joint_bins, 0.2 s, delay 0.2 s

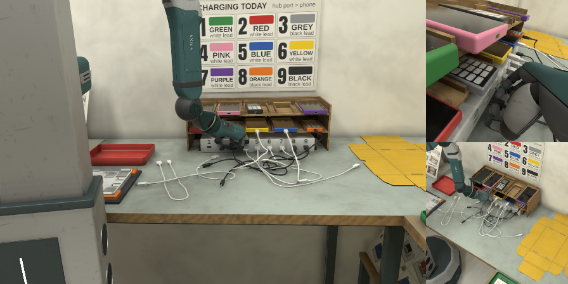R joints 67 66 113 -49 43, 300 -477 834, 50 -13 -86, -17 -98 5, 4, tips 17 33 106, 19 60 108, 6 45 62. Torso joints 766. Base. Camera -741 -264 1178, 95 -14 -29, -15 -99 -3

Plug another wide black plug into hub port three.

127 129 127 128 128 0 128 128 128 128 128 128 128 128 128 128 128 128 128
